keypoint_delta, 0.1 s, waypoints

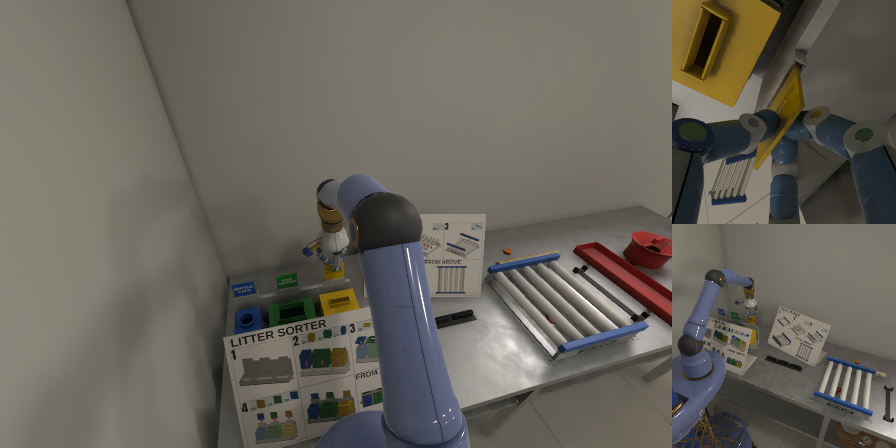R -8 612 588, 1 100 1, -24 0 97, 0, tips 0 -11 144, 7 3 143, -3 2 144. Base. Camera 828, 0 61 79, 100 0 0

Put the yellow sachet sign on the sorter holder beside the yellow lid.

R499508500506501483498501517t500519488i478488482m524486479 B500500500
